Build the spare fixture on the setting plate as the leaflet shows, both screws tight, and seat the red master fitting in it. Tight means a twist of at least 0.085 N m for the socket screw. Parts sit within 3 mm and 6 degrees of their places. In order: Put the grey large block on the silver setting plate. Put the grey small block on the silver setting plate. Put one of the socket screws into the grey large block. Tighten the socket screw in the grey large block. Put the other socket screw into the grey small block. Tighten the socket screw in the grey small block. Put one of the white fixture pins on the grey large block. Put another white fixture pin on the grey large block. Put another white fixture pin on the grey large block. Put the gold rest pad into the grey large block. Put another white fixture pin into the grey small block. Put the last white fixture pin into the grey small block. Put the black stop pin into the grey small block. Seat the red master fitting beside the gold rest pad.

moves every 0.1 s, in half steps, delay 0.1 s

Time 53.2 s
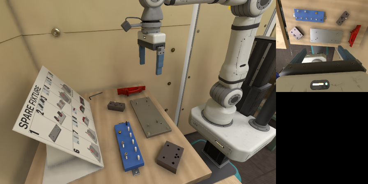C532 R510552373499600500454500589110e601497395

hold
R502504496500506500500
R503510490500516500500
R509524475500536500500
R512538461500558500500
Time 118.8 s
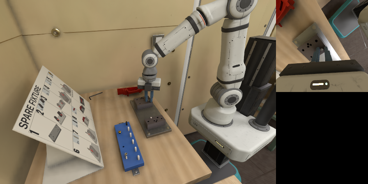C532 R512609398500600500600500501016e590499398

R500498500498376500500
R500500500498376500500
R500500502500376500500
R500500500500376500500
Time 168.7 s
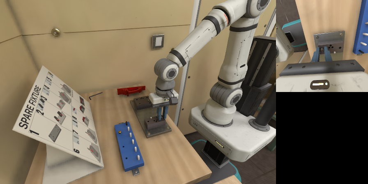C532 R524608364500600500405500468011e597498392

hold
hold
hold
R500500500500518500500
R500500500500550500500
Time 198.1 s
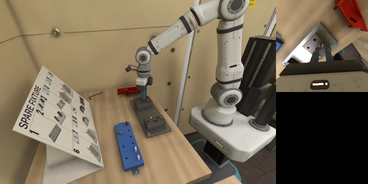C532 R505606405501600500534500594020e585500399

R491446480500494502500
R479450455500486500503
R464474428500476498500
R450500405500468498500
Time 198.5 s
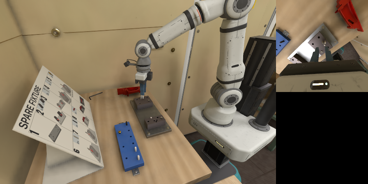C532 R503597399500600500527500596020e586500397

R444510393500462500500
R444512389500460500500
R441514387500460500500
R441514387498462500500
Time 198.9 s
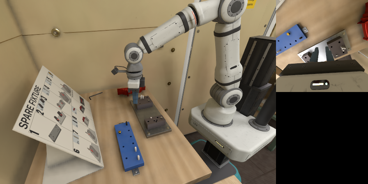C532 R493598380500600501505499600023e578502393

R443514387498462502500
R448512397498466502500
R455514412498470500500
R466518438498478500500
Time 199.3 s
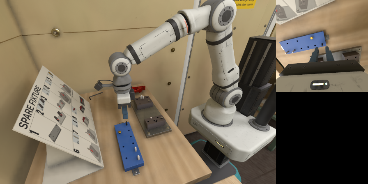C532 R482601358500600501480499598023e566508384

R480526463498486500500
R491526482
R498520494500498502500
R500510498
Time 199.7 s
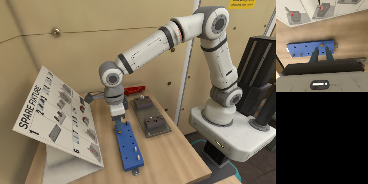C532 R478605349501600500469500595023e559513379

hold
hold
hold
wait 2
R500510502
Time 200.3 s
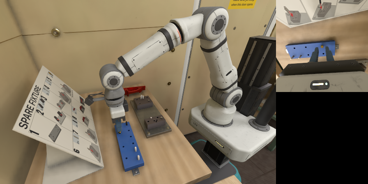C532 R477607348500600500469500595023e559513378

R502520502
R502530500500500498500
R500528500
R500522500
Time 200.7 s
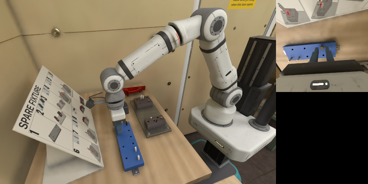C532 R478611348500600500469500595023e558514378

R500512500
R500506500
hold
hold
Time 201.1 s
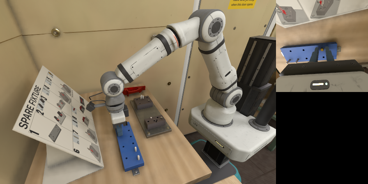C532 R478614348500600500469500595023e557515378

R500498500500500500477
hold
hold
hold
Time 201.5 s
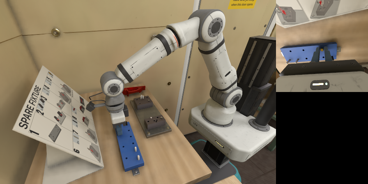C532 R477613349500600500469500595011e557515378

hold
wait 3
R502488500
R502472500
R502448502
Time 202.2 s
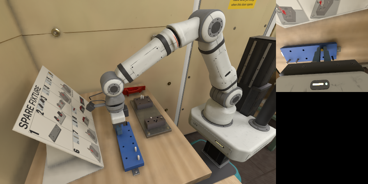C532 R478613349501600500469500595010e557515378

R502432506
R509428522
R520440541
R534462568
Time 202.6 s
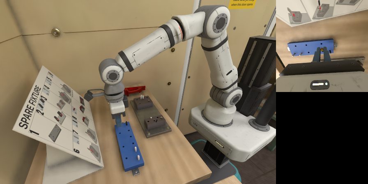C532 R478601350500600500469500595010e561512380

R545480590
R552492603500500500500
R554494609
R554496607
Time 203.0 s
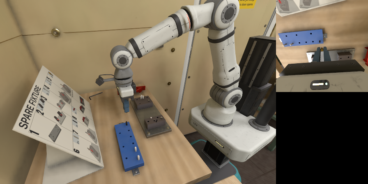C532 R486596366500600500469500595010e571505388

R552496603
R545498588
R536504570
R523514545
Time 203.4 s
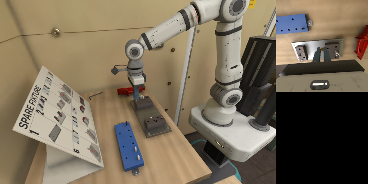C532 R497595388500600500469500595010e584500396

R511522525
R505522510
R500516502
R500508500
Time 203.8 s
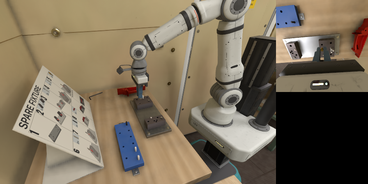C532 R499599393500600500469500595010e584500397

hold
hold
R500498500
hold
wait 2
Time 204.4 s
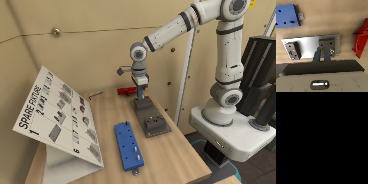C532 R499600393500600500469500595010e583500397

R500510500
R500522498
R498530498
R498528498
R500526500498500500500
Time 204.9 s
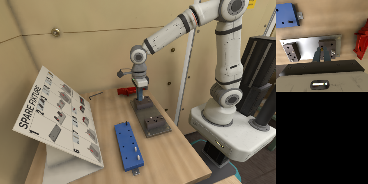C532 R499603393500600500469500595010e582501396

R500522500
R500516502
R500512500
R500506500
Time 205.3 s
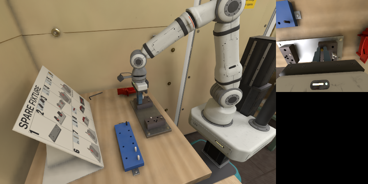C532 R499608393500600499469501595010e580502397

hold
hold
R500502500500500500510
hold
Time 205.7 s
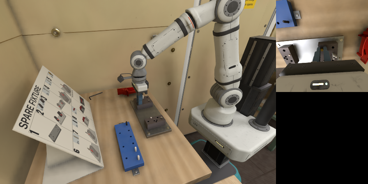C532 R499608393500600499469501595010e579502396

hold
hold
R500492500
R500480500
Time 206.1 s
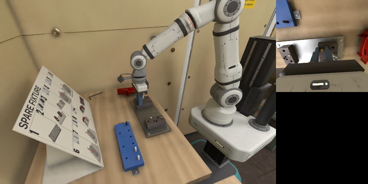C532 R499609393500600500469501595020e579502396

R500462498
R500442492
R498440472
R497458444
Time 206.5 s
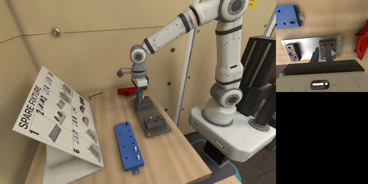C532 R499600392500600499469500595020e582501396

R495484414
R492500394
R491508382
R491510380500500500500
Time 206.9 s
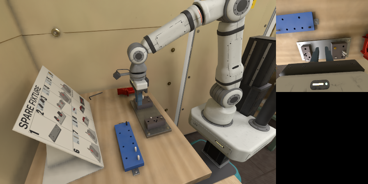C532 R498597371500600500469500595020e581501391

R491510378
R491510378
R491510380
R491510384
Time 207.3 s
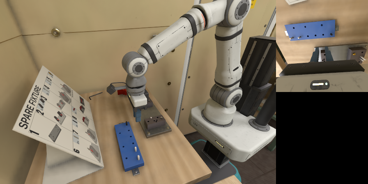C532 R496599347500600500469500595020e575504382

R492510398
R493514414
R497518440
R498524464
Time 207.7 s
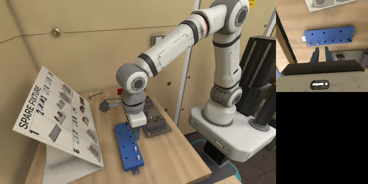C532 R495602329500600500469500595020e570508374

R499524484
R500518494
R500510500
R500504502
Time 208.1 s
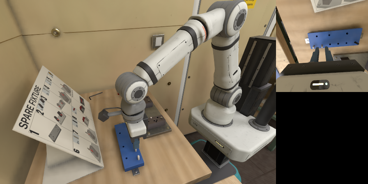C532 R495605327500600500469500595020e568510372

hold
R500500500
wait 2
R500510500
R500520498
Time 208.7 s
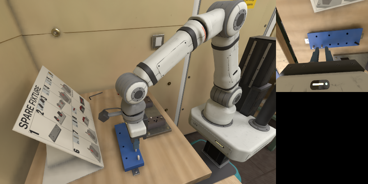C532 R495606327500600500469500595020e568510372

R500528498
R500526500
R502520502
R502514500
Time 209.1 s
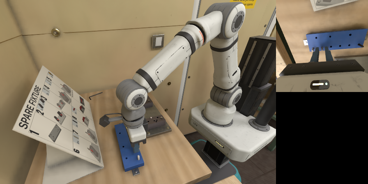C532 R495611327500600500469500595020e567511371

hold
hold
hold
R500500502500498500480
hold
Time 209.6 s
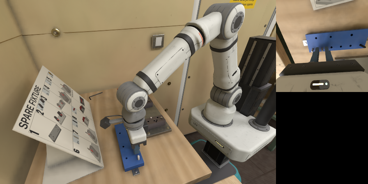C532 R495612327500600500469500595020e566511371

hold
hold
hold
hold
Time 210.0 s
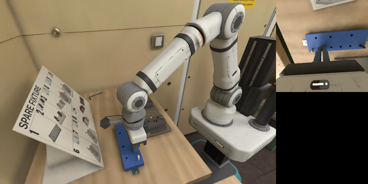C532 R495612327500600500468500595005e566511371

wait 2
R500486500
R500470500
R500444500
R502428504
R513426519
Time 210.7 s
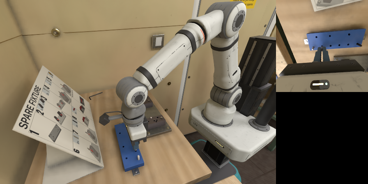C532 R495607327500600500468500595005e568510372

R526438541
R544460566
R555478585
R564490599
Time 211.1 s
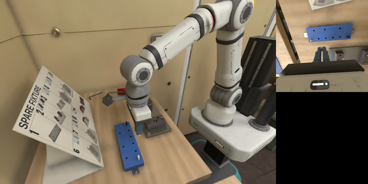C532 R501594337500600499468501595005e580503381

R564494601
R557496587
R546502571502498500500
R531512546
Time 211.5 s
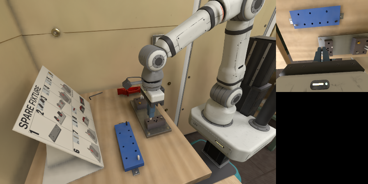C532 R512593353500600499468501595005e591499389

R516524527
R507524510
R502516504
R500506500
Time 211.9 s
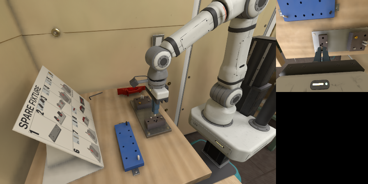C532 R516597360500600500467500594005e595498391

hold
hold
hold
hold
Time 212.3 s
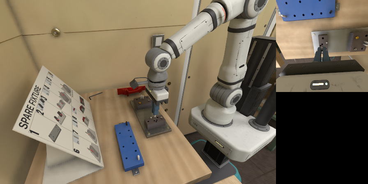C532 R516597360500600500467500594005e594498391

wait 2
R500508502
R500518502
R498524500
R498524500
